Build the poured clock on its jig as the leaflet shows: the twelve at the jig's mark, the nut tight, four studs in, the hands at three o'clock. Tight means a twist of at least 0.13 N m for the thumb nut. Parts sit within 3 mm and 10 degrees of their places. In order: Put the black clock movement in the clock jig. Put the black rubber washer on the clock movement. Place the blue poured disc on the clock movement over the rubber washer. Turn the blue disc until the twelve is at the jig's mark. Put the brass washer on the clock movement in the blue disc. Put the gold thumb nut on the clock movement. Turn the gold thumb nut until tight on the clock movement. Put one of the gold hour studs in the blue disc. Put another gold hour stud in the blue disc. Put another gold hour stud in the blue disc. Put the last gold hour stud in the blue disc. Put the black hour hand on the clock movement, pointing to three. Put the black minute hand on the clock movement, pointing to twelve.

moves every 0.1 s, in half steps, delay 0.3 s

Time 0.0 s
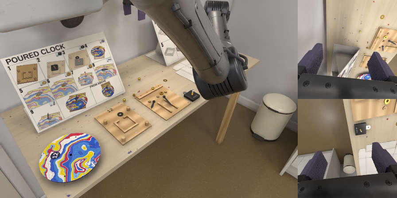C539 R554598429500600500432500573094e540562350 L482581509500600500568500427094e418563467

hold
R500496500 L500496500
R500484500e500484500 L500484500e500484500
R500468500e500468500 L500468500e500468500
R501454502e500456500 L501454502e500456500
R500446500e503454501 L500446500e503454503
R500448500e502454499 L500448500e501454502
R500452500e500456500 L502452499e501454502
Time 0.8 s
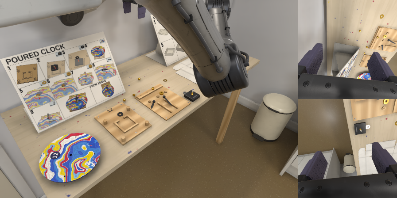C539 R554594429501600500432500573094e540557350 L482577509500600500568500427094e418558467

R500458500e498456501 L500458500e500456500
R500458500e500456500 L500456500e500456500
R500456500e500456500 L500456500e500456500
R500458500e500458500 L500458500e500458500
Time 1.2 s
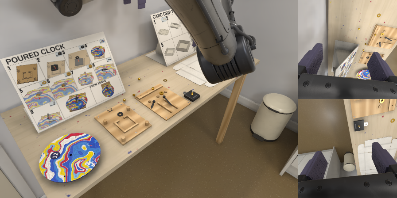C539 R554583429501600500432500573094e540547350 L482566509500600500568500427094e418548467

R500458500e500458500 L500460500e500458500
R500464500e500458500 L500464500e499460498
R500472500e497460499 L500472500e499462496
Le499478496
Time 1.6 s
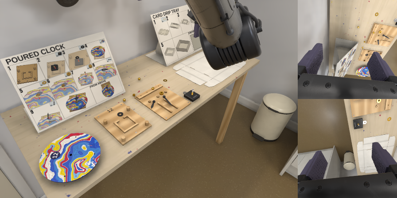C539 R554574429501600500432500573094e540539350 L482557509500600500568500427094e418540467

hold
L499502498
hold
hold
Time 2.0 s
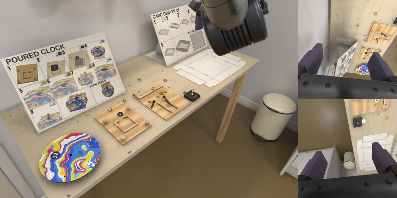C539 R554570429501600500432500573094e540534350 L482553509500600500568500427094e418535466

hold
L499502496
L496510489500502500500
L491522476501504502500
L486536462501506502500e480524469
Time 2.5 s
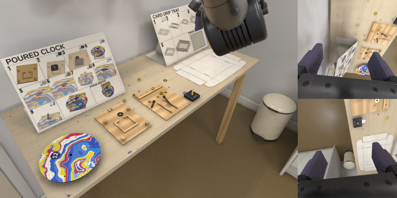C539 R554570429500600500432500573094e540534350 L482553509500600500568500427094e418535466

L482546449501508502500e475534454
L474554435501512502500e466540442
L468556424501512502500e457540435
L462558414501512502500e450540427
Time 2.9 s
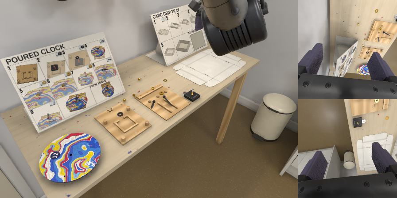C539 R554570429500600500432500573094e540533350 L480558503499600501566501425094e414540460

L455558406501514502500e443538419
L448556398498514501500e438536410
L445548394497512499500e436530404
L443538395499510498500e432522401
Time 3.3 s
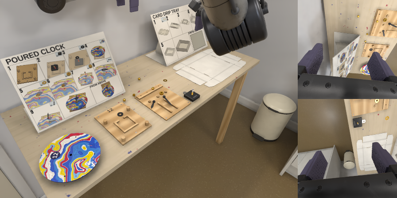C539 R554570429500600500432500573094e540534350 L472571485498600502558503419094e404548446

L441530396500510500500e432512401
L439520401500510500500e433504403
L441512407497508499500e437496408
L443504414497506499500e439490414
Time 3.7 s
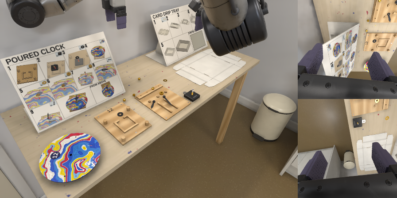C539 R554570429500600500432500573094e540534350 L462579466499600501552502415094e390552426

L447500425e446486422
L453496436500504500500e454484432
L460494449500504500500e463484443
L471492462e472486457
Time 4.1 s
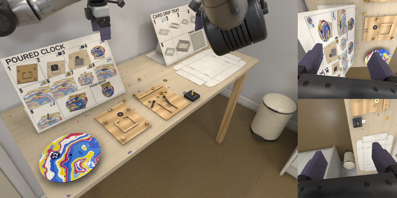C539 R554570429500600500432500573094e540533350 L449581445500600500547501412094e378551408

L480492473e480490469
L488496485
L494500494
hold
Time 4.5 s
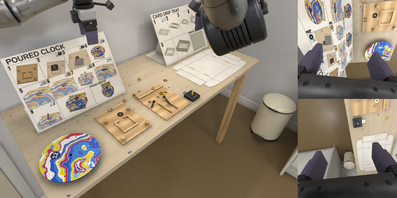C539 R554570429500600500432500573094e540534350 L442580437500600500546501411094e371548398

hold
R482508485500508500500
R461518467500518500500
R437532450500528500500
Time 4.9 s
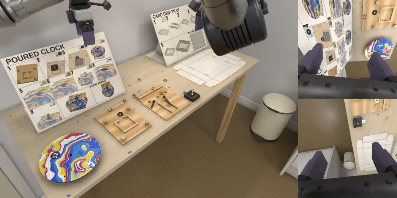C539 R554570429500600500432500573094e540534350 L441579436500600500546501411094e371547397

R427536439500536500500
R420542433500538500500
R417544430500540500500
R417544430500540500500
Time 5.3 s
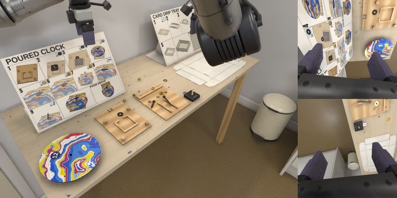C539 R545574422501600500443500582094e533541341 L441579436500600500546500411094e371547397

R418540432498540501500
R418540432498538501500
R415540431500538500500
R417542430500538500500e426514425
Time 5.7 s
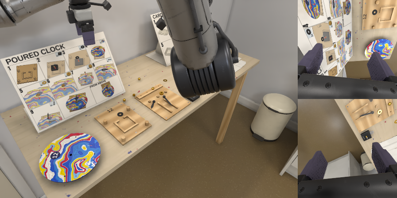C539 R529583408501600500468500595094e519549326 L441579436500600500546500411094e371547397

R419542429501540502500e426508425
R420544431500540500500
R418544432500538500500
R416544433500538500500 L500498500
